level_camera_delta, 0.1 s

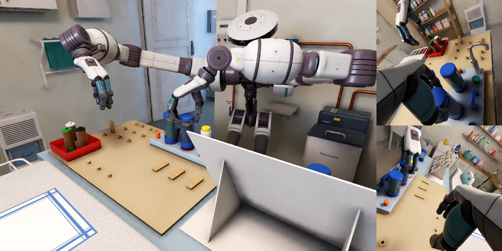R -329 247 844, 0 100 0, 63 0 -77, 55, tips 21 21 153, 30 96 155, 6 95 155. L -13 315 829, 0 100 -1, 100 0 0, 47, tips 22 -22 153, 30 -90 155, 6 -89 154. Base. Camera 479, -1 38 92, 100 2 0

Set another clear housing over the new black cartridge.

R500501499500500500501t500499500m500500500 L500501497500504500485t499470493i499518496m501510496 B500500500
